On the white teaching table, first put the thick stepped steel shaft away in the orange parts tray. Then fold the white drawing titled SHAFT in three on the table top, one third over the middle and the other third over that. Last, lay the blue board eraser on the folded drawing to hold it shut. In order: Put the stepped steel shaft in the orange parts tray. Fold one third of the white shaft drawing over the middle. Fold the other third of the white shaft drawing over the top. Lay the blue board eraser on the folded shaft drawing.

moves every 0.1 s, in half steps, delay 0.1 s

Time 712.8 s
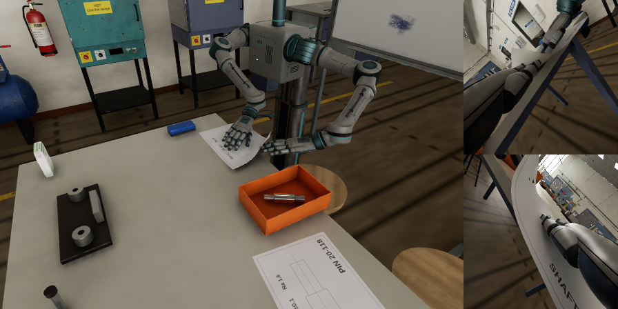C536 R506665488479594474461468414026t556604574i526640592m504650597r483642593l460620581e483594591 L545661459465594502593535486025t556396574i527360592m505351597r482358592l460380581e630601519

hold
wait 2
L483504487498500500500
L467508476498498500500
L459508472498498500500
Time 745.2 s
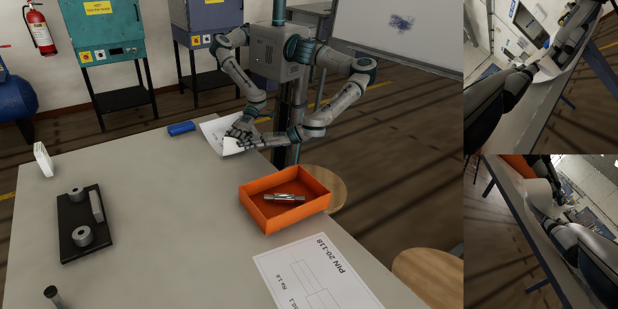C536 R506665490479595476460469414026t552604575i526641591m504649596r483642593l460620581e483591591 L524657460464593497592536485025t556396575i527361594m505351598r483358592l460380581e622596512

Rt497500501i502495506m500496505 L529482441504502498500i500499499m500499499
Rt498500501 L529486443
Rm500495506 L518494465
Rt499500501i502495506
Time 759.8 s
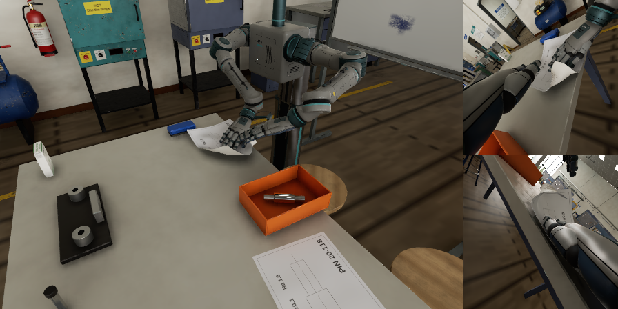C536 R503665486478594474463468413026t549605574i527641591m504651596r482643592l460620581e483594591 L529635447494600499596506472027t555397575i527360592m504350597r483358592l460380581e607587504

L492458544492508464500
Rm500499500 L486466545490508463500
L480474549490508465500
Rm500498501 L475482551490508465500
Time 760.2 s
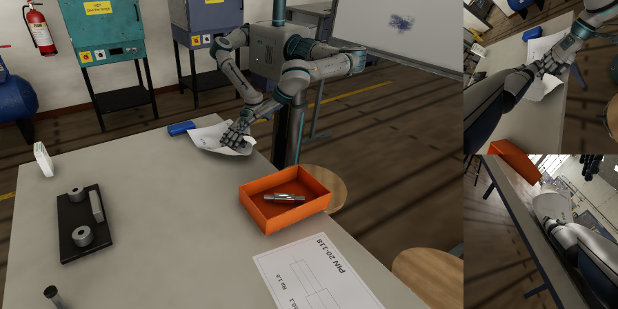C536 R503665486478594474463468413026t549605574i527641591m505651596r482643592l460620581e483594591 L527626457520598492592478467027t555397575i527360592m504350597r483358592l460380581e605581504

Ri501494506 L478496547490508467500
Rm500498502 L480510537491506474500
Ri501494507m500499502 L489532519495504486500
L498550506498502494500
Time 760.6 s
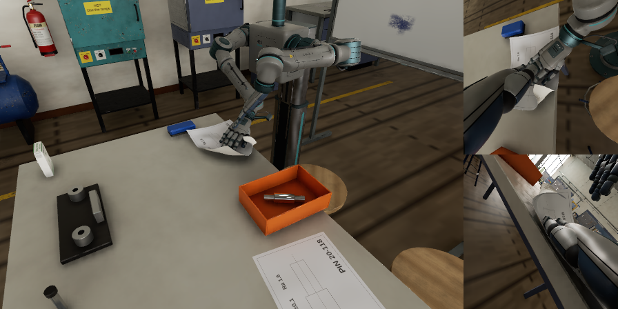C536 R503665486478594474463468413025t549605574i527641591m505650596r482643592l460620581e483594591 L523625466540590483583456465027t555397575i527360592m504350597r483358592l460380581e598575503

Ri501493507m499499503 L502556498
Ri501493508 L508548492
L523532483502500506500
Ri501493508 L535516474505500512500
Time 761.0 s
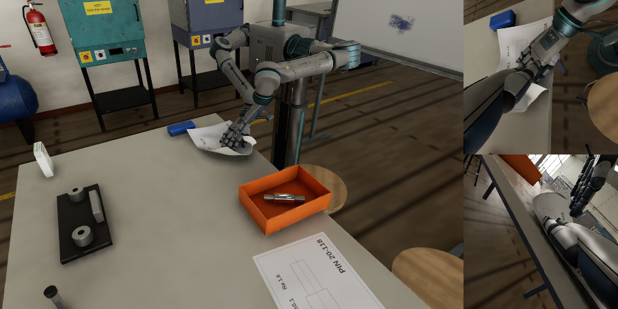C536 R503665486478594474463467413026t549605574i527641591m504651596r482643592l460620581e483594591 L525636465541589482582455465027t555397575i527360592m504350597r483358592l460380581e598577503

Rm500498502 L542512470505500512500
Rm500498502 L542516470505498514500
Ri501492508 L537522474507496516500
Rm500498502 L535526476507496516500
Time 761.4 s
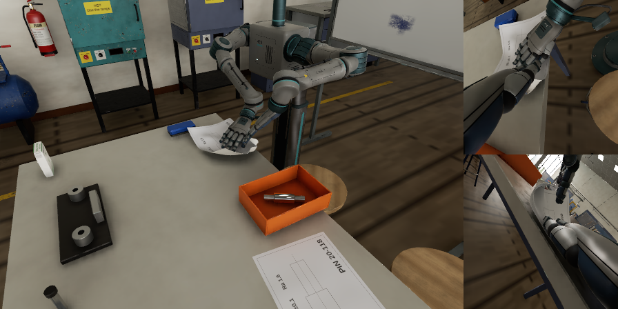C536 R503665486478594474463467413025t549605574i527641591m504650597r482643592l460620581e483594591 L534639459532594487587466464027t555397575i527360592m504350596r483358592l460380581e606582504

L533532476507496518500m500501500
L529536479507494518500
Rt503500500 L523538483509494520500
Rt504500500i501492509 L517540487509496522500
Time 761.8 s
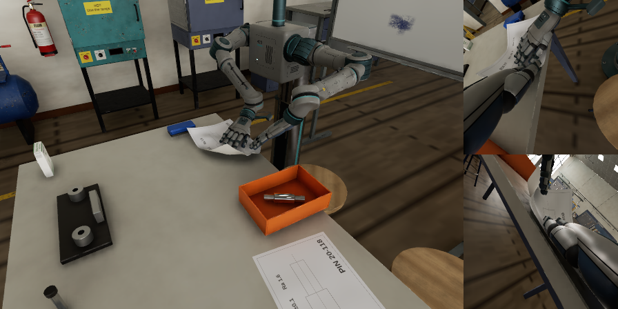C536 R503665486478594474463467413025t549605574i527640591m504650597r482642592l460620581e483594591 L540646455518598493592480466026t555397575i527360592m504351597r483358592l460380581e613589506

Rt505499500 L512542491509496522500m500500501
Rt506498500 L508542494509494524500
Rt506498500 L504540496507494524500
L502534498507494520500
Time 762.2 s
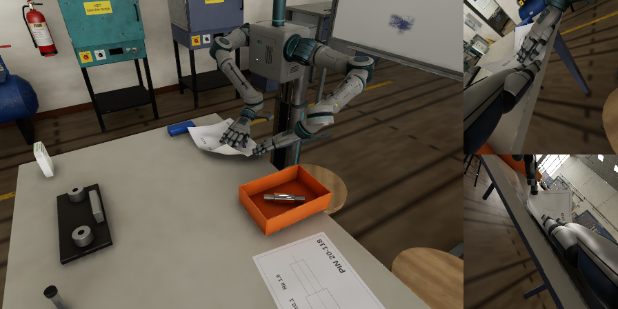C536 R503665486478594474463467413026t554605574i527640592m504650597r482642592l460620581e483594591 L542655454501600500595499469026t555397575i526360592m504350597r483358592l460380581e616593508

Rt503498501i500492509 L500520500m500500499
L500506500
L500500500500500500500
Li501500500
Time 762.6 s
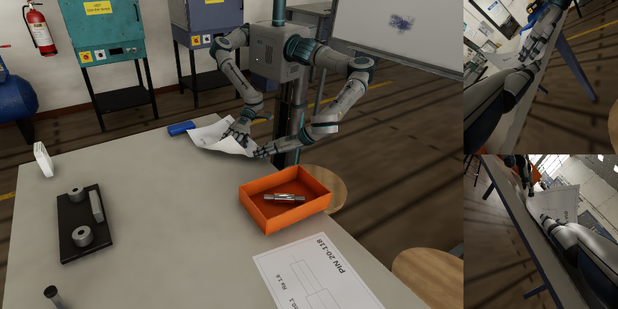C536 R503665486478594474463467413027t557603574i527640592m504649597r482642592l460620581e483593591 L542658455494600502596507471026t555397575i526360592m504351597r483358592l460380581e618594509

hold
Rt501500500 L498502498m500500501
hold
Rm501499501
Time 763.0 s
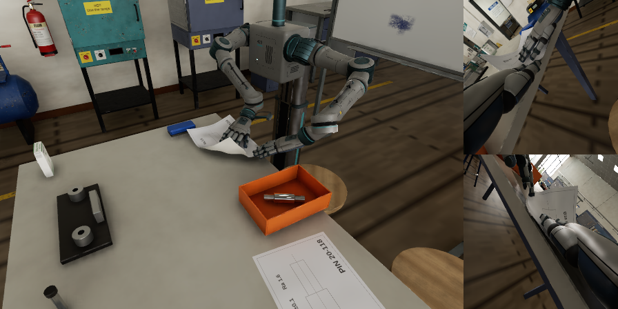C536 R503665486478594474463467413027t557603574i527640592m504649597r482642592l460620581e483593591 L542658455494600502596507471026t555397575i527360592m504350597r483358592l460380581e618594509

Rt500499500 L500502498
hold
Rt499500501 Lm500500499
hold
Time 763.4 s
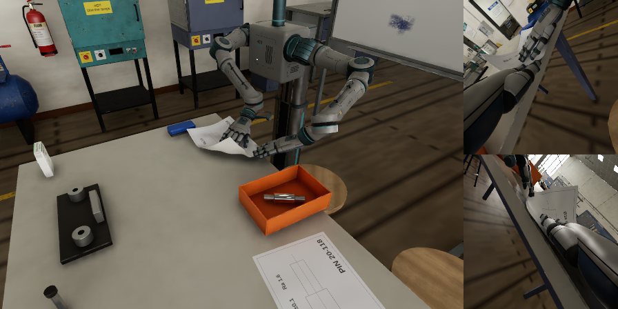C536 R503665486478594474463467413027t557603574i527640592m504649597r482642592l460620581e483593591 L542658455494600502596507471026t555397575i527360592m504351598r483358592l460380581e618594509

Rm500500501
hold
Ri500491508
Lm500500501
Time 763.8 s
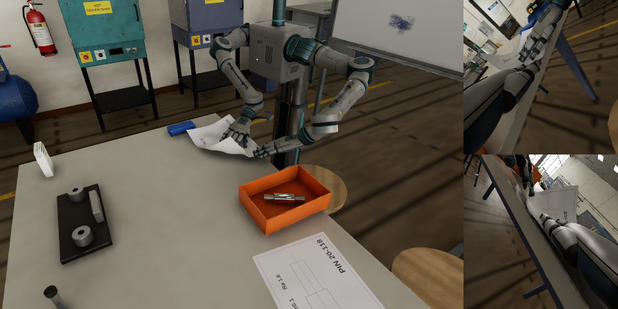C536 R503665486478594474463467413027t556604574i527640592m504650597r482642592l460620581e483593591 L542658455494600502596507471026t555397575i527360592m504351597r483358592l460380581e618594509

Rm501500500
Rm500501499
Ri500491510
Ri501492509
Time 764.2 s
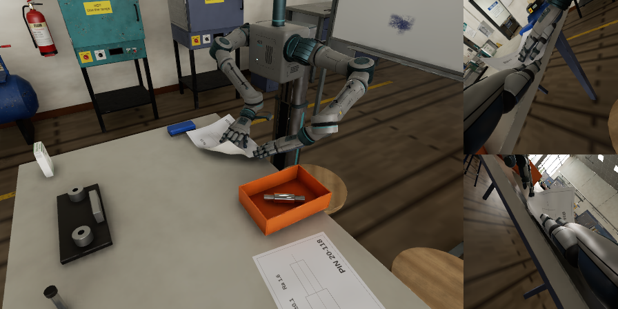C536 R503665486478594474463467413027t556604574i527640592m505650597r482642592l460620581e483593591 L542658454494600502596507471026t555397575i527360592m504351597r483358592l460380581e618594509

Ri501491510 Lm500500499
hold
hold
hold
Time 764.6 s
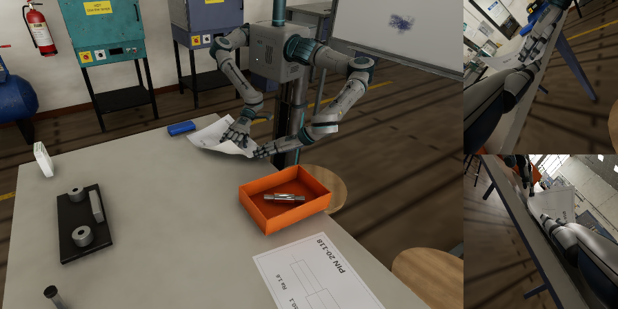C536 R503665486478594474463467413027t556604575i527640592m504651596r482642592l460620581e483594591 L542658455494600502596507471026t555397575i527360592m504351597r483358592l460380581e618594509

hold
Lm500500501
L500504498500500502500
L500508498502500506500
L502514498502500508500
L502516496502500508500
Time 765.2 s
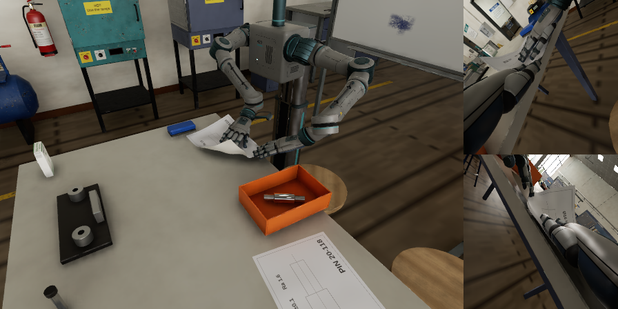C536 R503665486478594474463467413027t556604575i527640592m504651596r482642592l460620581e483593591 L542659455492600502595509471026t555397575i527360592m504350597r483358592l460380581e618595509

L504516498504500508500m500500499
L506514498504500508500
Rt500500499 L510514499501498510500
L512512501501498510500
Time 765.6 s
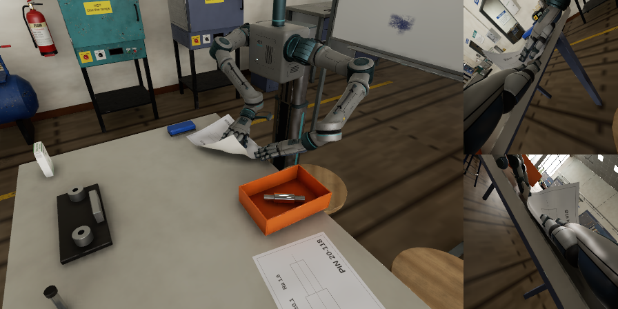C536 R503665486478594474463467413027t556604575i527640592m504651596r482642592l460620581e483593591 L543662454485599504595515472026t555397575i527360592m504350597r483358592l460380581e618595509

L514512501504498508500m500500501
L514512499504496508500
Rt500500501 L512510499502496508500i500501501
R500510502506500498500 L508508500
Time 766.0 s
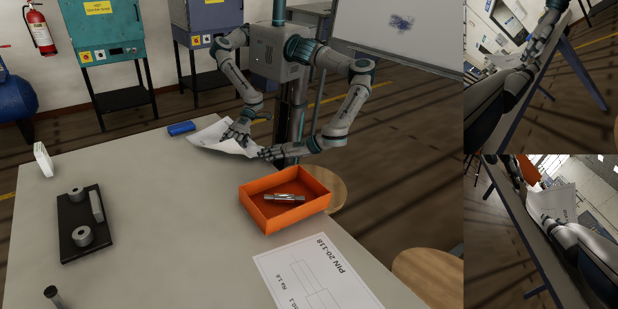C536 R503665486478594474463467413026t555604573i527640592m504651596r482642592l460620581e483593591 L545664455478597506594523474027t555397575i527359591m504349596r483358592l460380581e620597511

Li500502502
R500510500t500499501i500491510 Li500502503m501500500
Rt501499501 Li500503503
Rt501499501i499491510 Li500503504
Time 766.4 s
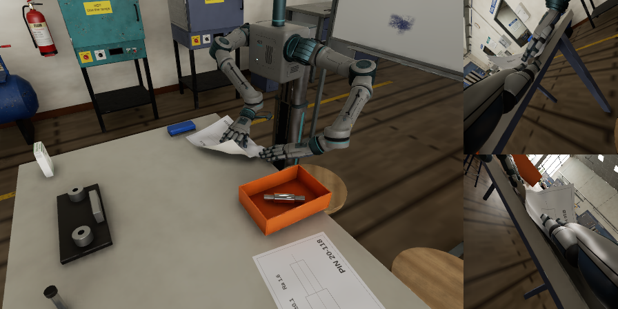C536 R503665486478594474463467413026t555604574i527640592m504651596r482642592l460620581e483593591 L546665455476597505594525475027t555397575i526359590m504349596r483358592l460380581e622598512

Ri499492509
hold
Ri500493508 Li501503503
Ri500492508 Li501503503m499500500
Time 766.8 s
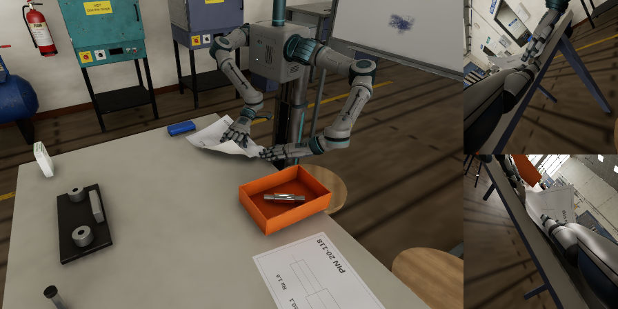C536 R503665486478594473463467413026t555604575i527640593m504651596r482642592l460620581e483593591 L546664455476597505594525475027t555397575i526359592m505349596r483358592l460380581e622598512

Ri500493508
hold
Ri499493508
Rt501499500i499493507
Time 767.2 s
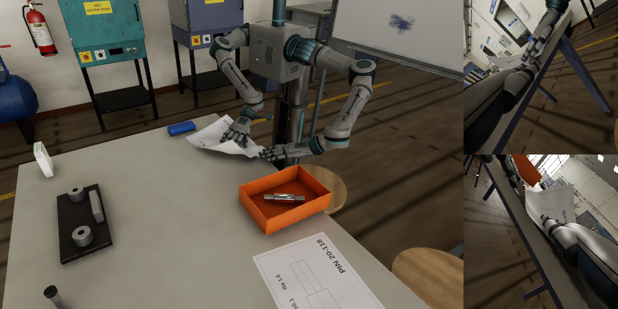C536 R503665486478594473463467413027t555604575i527640593m504651596r482642592l460620581e483593591 L546664455476597505594524475027t555397575i527360592m504349596r483358592l460380581e621598512

Ri499493507
Ri499493506
hold
Rt502500500 Li500502503
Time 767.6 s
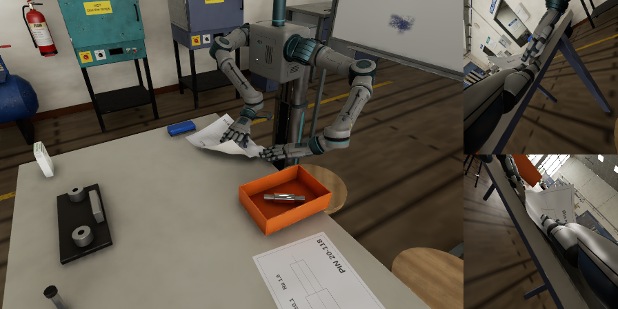C536 R503665486478594474463467413027t555604574i527640592m504651596r482642592l460620581e483593591 L546665455476597505594524475027t555397575i527360592m504349596r483358592l460380581e621598512

hold
Ri499492508
Ri499492509
Rt501499500 L498502498
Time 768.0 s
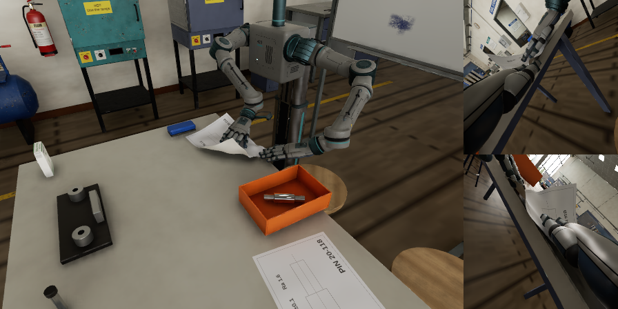C536 R503665486478594474463468413027t556604574i527640591m504651596r482642592l460620581e483594591 L546665455476597505594525475027t555397575i527360592m504349596r483358592l460380581e622598512

hold
hold
hold
hold
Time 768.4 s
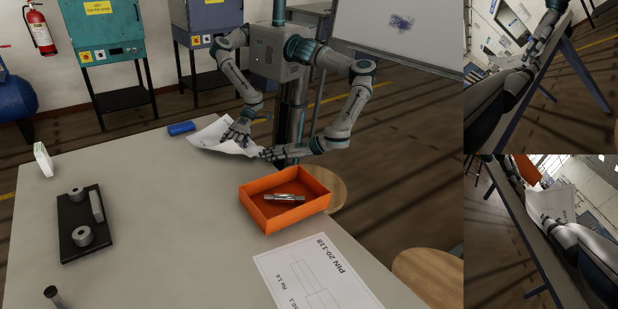C536 R503665486478594474463467413027t556604574i527640592m504651596r482642592l460620581e483593591 L546664455476597505594525475027t555397575i527360593m504349596r483358592l460380581e621598512

Rt501499501
hold
Rt500499501i499492509 L500500498
L502492498502500500500
L504482498502498500500i501502501
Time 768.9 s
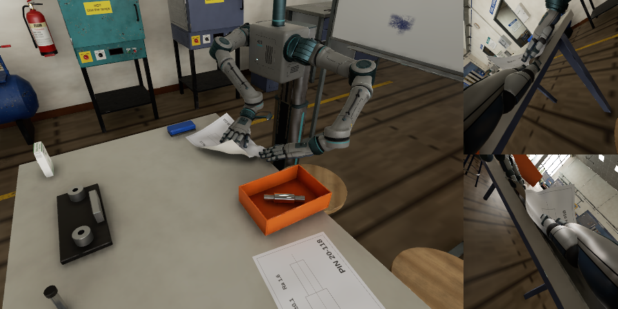C536 R503665486478594474463467413027t555603574i527640592m504651596r482642592l460620581e483593591 L546664455476597506594525475027t555397575i527360593m504349596r483358592l460380581e621598512

Rt498500501 L504478498502496498500i501501500
Rt496501501i500492509 L506476498502496498500i500499498
Rt494502500 L506470500500490500500
Rt495502500 L508464502500484502500i499498499e531514526
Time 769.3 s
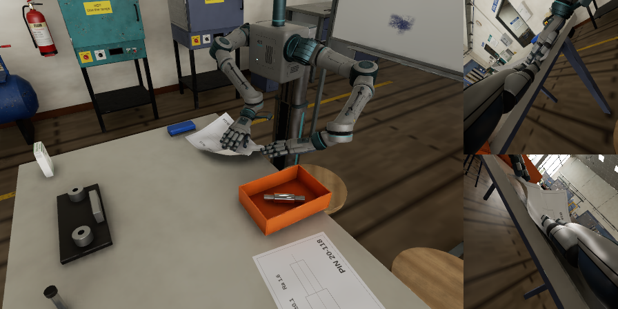C536 R503665486478594474463467413027t553604575i526641592m504651596r482642592l460620581e483593591 L548659455476597506595524478026t555397575i527361593m504349596r483358592l460380581e624599513

L510458504502480502500i500499500
Rt502500500 L510454506502478502500i500499500
Rt505499500i500491510 L508452506500478504500
Rt506499500 L508456506500478504500i500499499
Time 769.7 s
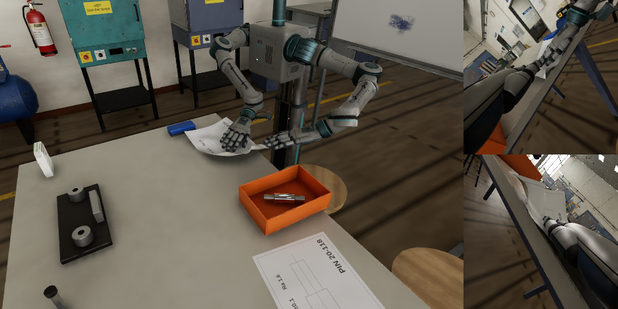C536 R503665486478594474463467413026t550605575i526641592m504651596r482642592l460620581e483593591 L549649456474596502596526493027t555397575i527360592m504349596r483358592l460380581e631603520

L506474502500486502500
Li500499499
Rt498501500i500491509
Rt496501500
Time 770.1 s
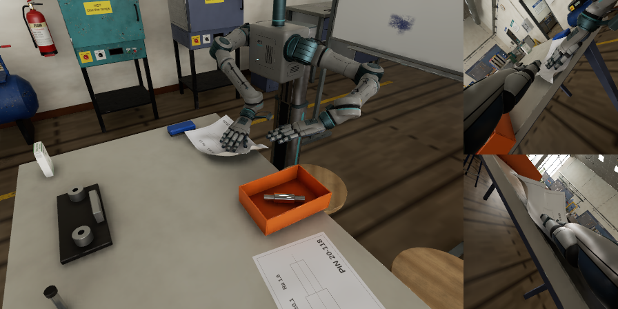C536 R503665486478594474463467413027t556604574i526640592m504651596r482642592l460620581e483593591 L550644457472596500596528502027t555397575i527359592m504349596r483358592l460380581e635605525

Ri501491508
Rt501500500
Rt503499500
Ri500491509 L498502498
